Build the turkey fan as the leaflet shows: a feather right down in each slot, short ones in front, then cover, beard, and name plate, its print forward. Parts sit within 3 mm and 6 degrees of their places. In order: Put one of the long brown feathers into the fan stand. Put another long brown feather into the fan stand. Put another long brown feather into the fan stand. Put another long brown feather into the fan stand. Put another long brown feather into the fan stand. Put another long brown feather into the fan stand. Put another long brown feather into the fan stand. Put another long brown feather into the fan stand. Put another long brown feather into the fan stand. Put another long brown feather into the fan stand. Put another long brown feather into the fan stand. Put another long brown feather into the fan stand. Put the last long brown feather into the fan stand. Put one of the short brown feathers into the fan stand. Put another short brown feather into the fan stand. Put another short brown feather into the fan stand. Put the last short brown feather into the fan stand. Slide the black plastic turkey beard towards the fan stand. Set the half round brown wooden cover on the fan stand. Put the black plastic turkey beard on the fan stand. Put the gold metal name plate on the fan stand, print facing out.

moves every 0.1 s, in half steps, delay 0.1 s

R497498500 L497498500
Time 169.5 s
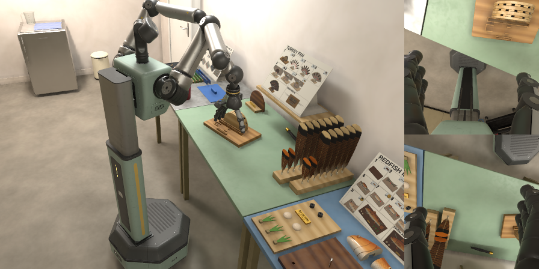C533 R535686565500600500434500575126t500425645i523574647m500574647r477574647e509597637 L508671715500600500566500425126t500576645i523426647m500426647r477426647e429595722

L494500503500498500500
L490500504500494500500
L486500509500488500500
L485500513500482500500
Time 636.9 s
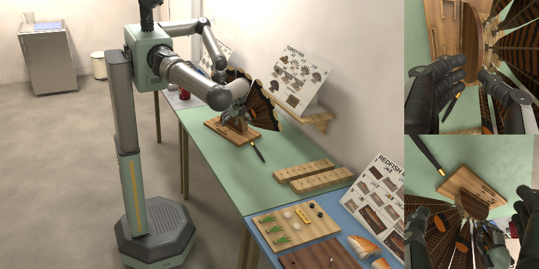C533 R551720626505589546400504501116t500432646i523566647m500566647r477566647e519635526 L541728688527594522573465559016t500517645i523484646m500484647r477484646e499619728

R537530505484492496500t500509499i500490499m500491499r500491499 L463450503499500501500
R538530507484494496500t500508500i500491500m500490500r500490500 L463444515497500503500
R537530508486494497500t500506500i500496500m500495500r500495500 L462442525
R535530507486492497500t500506499i500495500m500495500r500494500 L462440530497500503500e472454537
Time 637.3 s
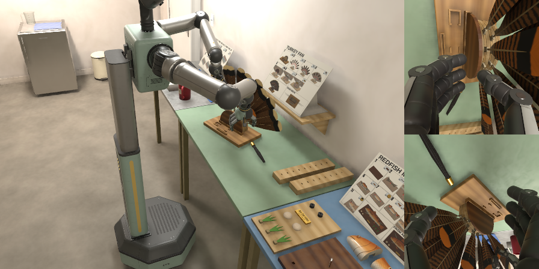C533 R560727627504593536400506495096t500441645i523555647m500555647r477555646e528638536 L534717690526594520573467559016t500517645i523484646m500484647r477484646e496611735

R537530505484494496500t500507499i500493500m500493500r500493500 L465442530e469444532
R538532504484494496500t500508499i500495500m500495500r500494500e538504553 L464440532499500504500
R537532505484494496500t500508500i500494500m500494500r500494500 L464442532499500504500e462450533
R533530504486494497500t500508500i500495500m500495500r500495500 L467442532e458436526
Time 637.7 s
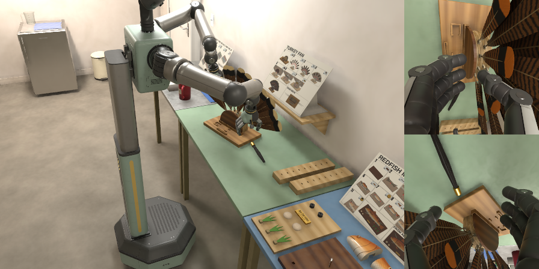C533 R568735627504597526401507489082t500449645i523549647m500549646r477549646e535639546 L526704697524595519574469560016t500517645i523484646m500484647r477484646e488599742

R528530505489494497500t500508500i500495500m500493500r500494500 L468440533497498503500
R524534504489494497500t500507500i500495500r500494500 L468440533e451452533
R523532505489494497500t500507500i500495500m500495500r500495500 L472440534499500504500
R520530505489496497500t500506500i500495500m500495500r500495500 L475440537
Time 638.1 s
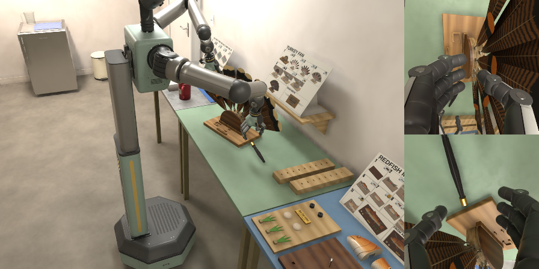C533 R574742628504598518402507484068t500457645i523543647m500543646r477542646e539641555 L520692704523596518574471560016t500517645i523484646m500484647r477484646e477587749

R518530504491496497500t500504500i500495500m500495500r500495500 L478440540497500503500e441462532
R516530504491496497500t500504500i500495500m500495500r500495500 L482440541497500503500
R513530504491498497500t500505500i500495500m500495500r500495500 L485438541
R510528504494498497500t500501500i500499500m500499500r500499500 L489444540e448478525
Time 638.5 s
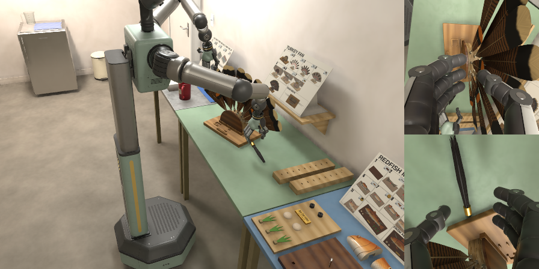C533 R579749629505599511402507481058t500462645i523537647m500537646r477537646e542644563 L517679712521596516575473561016t500517645i523484646m500484647r477484646e464580756

R510528504494496497500t500504500i500498500m500498500r500498500 L492446540500500503500e449472515
R509526503494496497500t500502500i500498500m500498500r500498500 L493452535
R507526504496498499500t500501500i500499500m500499500r500500501 L495458531499500501500
R507528504494498500500t500504500i500498500m500498500r500498500 L498464525e470488508
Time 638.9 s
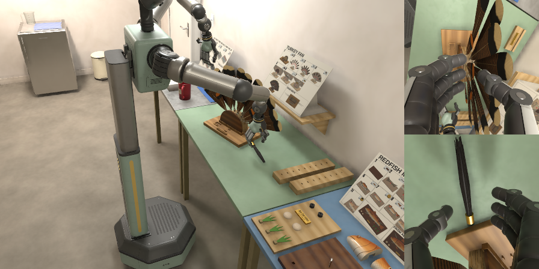C533 R581755629506600508403508478054t500464645i523536647m500535646r477535647e543647568 L516668720520597515575475561016t500517645i523484646m500484647r477484646e453576760

R507528504494498500500t500502500i500498500m500498500 L498468523e475480498
R507526504496498499500t500501500i500499500m500499500r500499500 L496472518
R507524501494498497500t500504500i500498500m500498500r500498500 L493478513
R504520501t500502500i500498500 L494484509499498501500
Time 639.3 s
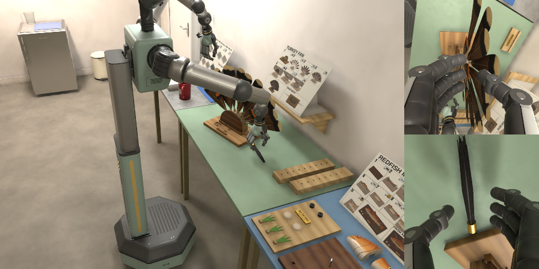C533 R583762630506600504403507476050t500466645i523534647m500534647r477534647e543650575 L515663724520597515575475561016t500517645i523484646m500484647r477484646e448573761

R504516501496498499500t500501500i500499500m500499500r500499500 L497490506
R503512500t500504499i500497500m500497500r500497500 L497494503
R501506501t500501500i500498500m500498500r500498500
R500502500t500502500i500499500m500499500r500499500
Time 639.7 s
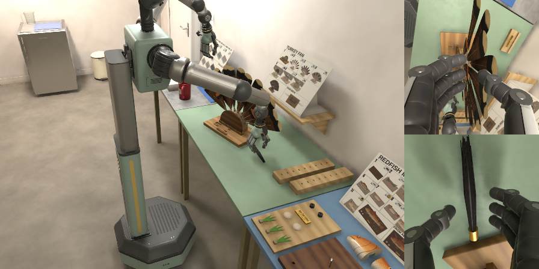C533 R584765630506600502403507475045t500469645i523532647m500532647r477532647e544652578 L515661725519597515575476561016t500517645i523484646m500484647r477484646e447573761

Rt500499500i500499500m500499500r500499500
Ri500498500m500498500r500498500
hold
R497498500r500499500
hold
R496498499 L499500499
hold
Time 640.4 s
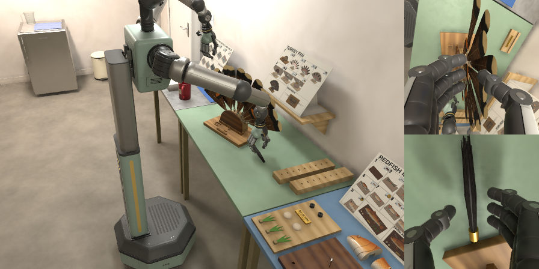C533 R584765630507600502403507475044t500468645i523530647m500530647r477530647e543652578 L515661725519597515575476561016t500517645i523484646m500484647r477484646e447573761

hold
Rr500499500
R499500499t500501500
R499504499i500499500m500499500
R499508501
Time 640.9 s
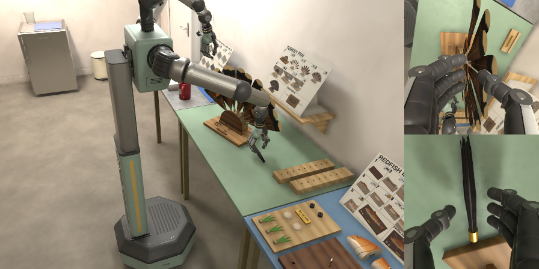C533 R584765630507600502403507475044t500468645i523530647m500530647r477530647e543652578 L515662725519597515575476561016t500517645i523484646m500484647r477484646e447573761

R499508501t500504499i500497499m500497499r500497499
R500508500t500502500i500498500m500498500r500498500
R500510497i500499500m500499500r500499500
R500510500t500499500
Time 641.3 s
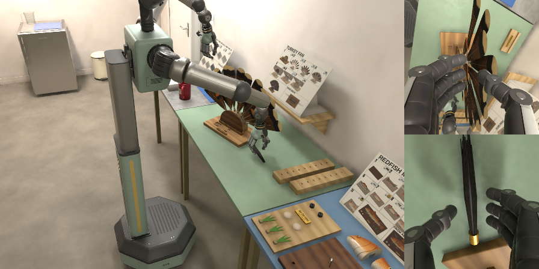C533 R585767630507600502403507475040t500470644i523528646m500528646r477528646e543653579 L516662725519597515575476561016t500517645i523484646m500484647r477484646e447573761

R499508501t500501500i500499500r500499500
R500508500t500504500i500498500m500498500r500498500
R500508500t500502500
R499508501i500499500m500499500r500499500
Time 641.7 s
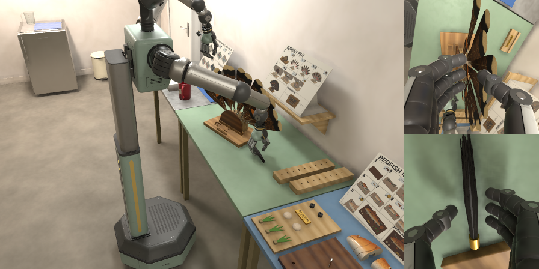C533 R585770630507600502403507475037t500472644i523527646m500527646r477527646e543655581 L515662725519597515575476561016t500517645i523484646m500484647r477484646e447573761

R497508500t500504499i500497499m500497499r500497499
R497508497t500500501i500499500m500500501r500499500
R497506497t500503500i500498500m500498500r500498500
R497504500t500500501i500500501m500500501r500500501
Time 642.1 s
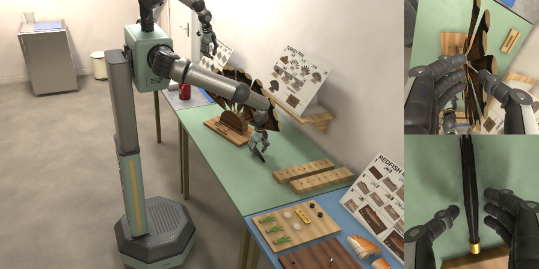C533 R585772630507600502403507475034t500474644i523525646m500525646r477525646e543656581 L516662725519597515575476561016t500517645i523484646m500484647r477484646e447573761

hold
Rt500499500
hold
Rt500501500i500499500m500499500r500499500
Rt500501500
Rt500505499i500497499m500497499r500497499
R500498500t500501500i500498500r500498500
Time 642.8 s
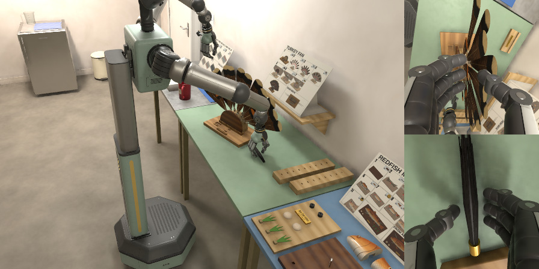C533 R585773630507600502403507475032t500475645i523524647m500524647r477524647e542656582 L515662725519597515575476561016t500517645i523484646m500484647r477484646e447573761

Rt500502499
Rt500507498i500496499m500496499r500496499
Rt500501500i500499500m500501500r500499500
Rt500503499i500498499m500499500r500498499
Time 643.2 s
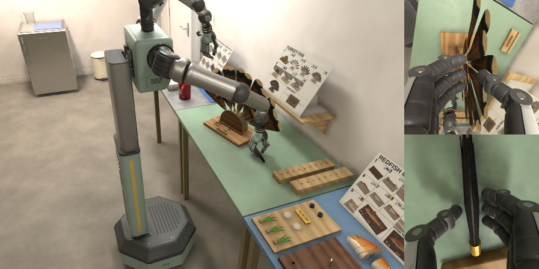C533 R585773631507600502403507475025t500479644i523521646m500522646r477521646e542657582 L516662725519597515575476561016t500517645i523484646m500484647r477484646e447573761

Rt500499501i500499500r500499500
Rt500502501i500496500m500497500r500496500
Rm500496501
Rt500503501i500496501r500496501
Rt500504500i500496500m500496500r500496500
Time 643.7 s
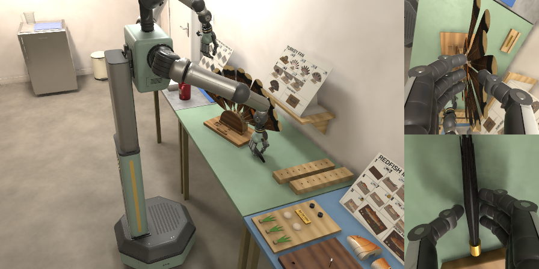C533 R585773631507600502403507475021t500480645i523518647m500519647r477517646e542657582 L516662725519597515575476561016t500517645i523484646m500484647r477484646e447573761

Rt500505500i500495500m500495500r500495500
Rt500499500i500499500m500495500r500499500
Rt500503498i500498499m500499499r500498499
Rt500509496i500496498m500497498r500496498
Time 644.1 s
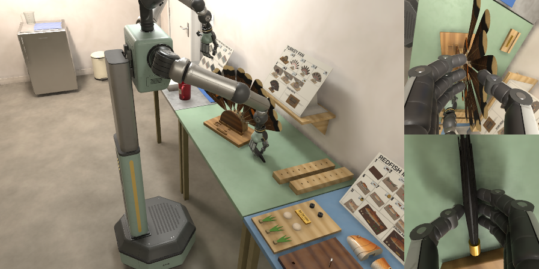C533 R585773631507600502403507475018t500480645i523516647m500516647r477516647e543656582 L515662725519597515575476561016t500517645i523484646m500484647r477484646e447573761

Rt500516494i500493497m500495497r500493497
Rt500516494m500493498
Ri500493498r500493498
R496494499
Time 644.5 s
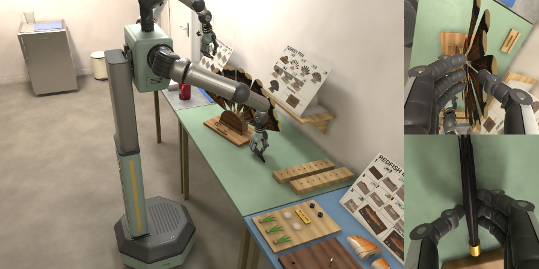C533 R585773631507600502403507475016t500483644i523515646m500516646r477515646e542657582 L516662725519597515575476561016t500517645i523484646m500484647r477484646e447573761

R496490499500498497500
R497482497
R497474497500496497500
R496468499500496497500
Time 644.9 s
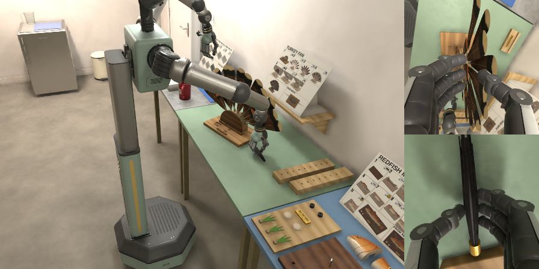C533 R585769630508600502404509474016t500483644i523516646m500516647r477515646e543654579 L516662725519597515575476561016t500517645i523484646m500484647r477484646e447573761

R493466499501496496500
R492468500503492494500
R486470506503488491500
R482476513503486489500
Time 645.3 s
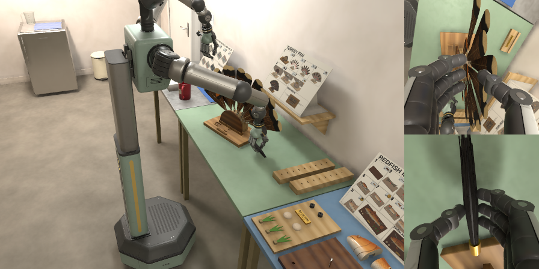C533 R584763631513599504406513468016t500483644i523516646m500516647r477515646e543650574 L516662725519597515575476561016t500517645i523484646m500484647r477484646e447573761

R478486517503486489500
R475492520504484487500
R475492523504482487500
R476494522504482487500
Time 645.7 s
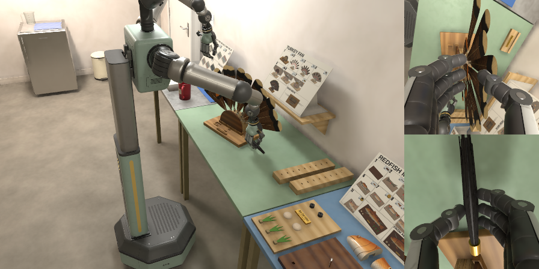C533 R580761635520598508411522459016t500483644i523516647m500516647r477515647e543650571 L515662725519597515575476561016t500517645i523484646m500484647r477484646e447573761

R476494522505484486500
R475494520505484486500
R475492523504482487500
R474492527504484487500
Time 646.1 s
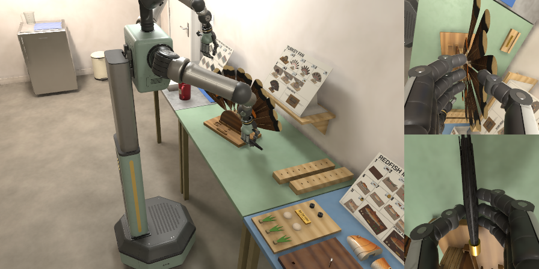C533 R575760639528595514420532449016t500483644i523516647m500516647r477515647e542650567 L516662725519597515575476561016t500517645i523484646m500484647r477484646e447573761

R469494532503486486500
R467496534503488489500
R467494537503490491500
R467494537501494493500e508504530
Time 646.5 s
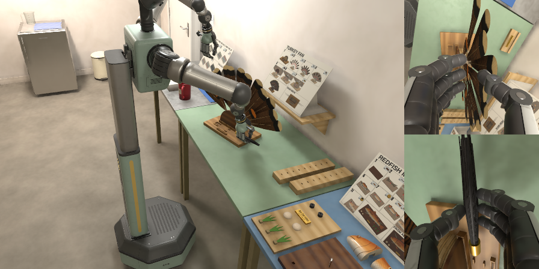C533 R568759648535591520429540442015t500483644i523516647m500516647r477515647e542651569 L515662725519597515575476561016t500517645i523484646m500484647r477484646e447573761

R469496534500496494500
R472496534
R474496533499500499500
R474496533499500499500
